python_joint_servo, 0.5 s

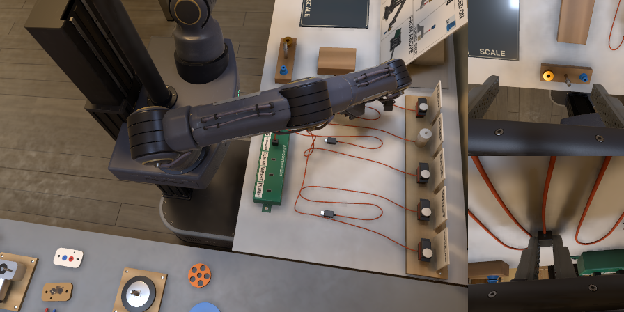R joints -16 85 17 49 -15 93 37, 433 62 19, -67 -1 -74, 0 -100 0, 15. L joints 3 3 -1 104 -21 73 3, 378 306 281, 0 0 -100, 0 -100 0, 110. Torso joints 530. Base. Camera 421 -554 1009, -21 40 -89, 97 17 -15
right.servo_j([-0.271, 1.485, 0.295, 0.861, -0.257, 1.627, 0.652])
right.gripper.move(0.015)
left.servo_j([0.046, 0.055, -0.018, 1.812, -0.365, 1.271, 0.045])
left.gripper.move(0.110)
torso.move(0.530)
base.move(0.000, 0.000, 0.000)

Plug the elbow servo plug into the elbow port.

right.servo_j([-0.275, 1.191, 0.369, 1.147, -0.304, 1.482, 0.495])
right.gripper.move(0.000)
left.servo_j([0.046, 0.055, -0.018, 1.811, -0.365, 1.271, 0.044])
